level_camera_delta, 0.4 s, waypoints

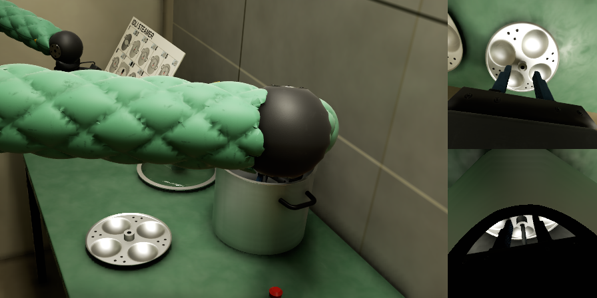R 134 650 984, -28 92 -25, 66 0 -75, 42. L -388 639 1353, 0 100 0, 48 0 -88, 46. Base. Camera 1485, 3 46 89, 100 -7 0

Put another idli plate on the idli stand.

R499347500500500500500 L500500500 B500500500
